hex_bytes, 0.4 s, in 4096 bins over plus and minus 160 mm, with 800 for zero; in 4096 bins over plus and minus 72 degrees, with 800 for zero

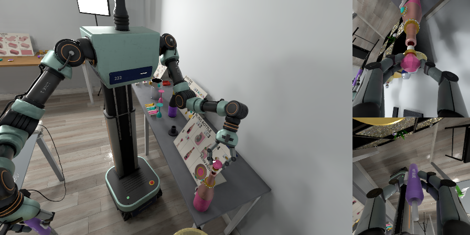R -363 592 197, -1 100 9, -99 0 -16, 27, tips 0 -22 146, 12 21 147, -12 22 147. L 235 540 426, -21 85 -49, 92 -1 -40, 32, tips 0 25 145, 12 -22 146, -12 -27 146. Base. Camera 899, 6 60 80, 99 -10 0

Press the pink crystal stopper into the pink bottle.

800800800800800800E8D8008008008008008008008008008287FA83B7F97F9803DC8800800800800800800800800800800800800
